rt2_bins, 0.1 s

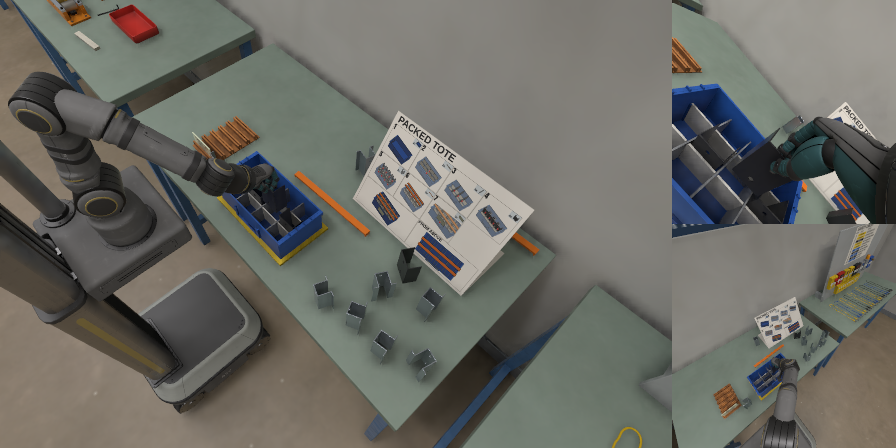R 378 -205 179, 11 2 -99, 99 9 11, 0, tips 12 34 105, 17 45 105, 3 44 106. Base. Camera 78 -789 1031, 36 38 -85, 74 -68 0

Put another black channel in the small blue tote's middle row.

0 128 128 124 128 128 128 255 128 128 128 128 128 128 128 128 128 128 128 128
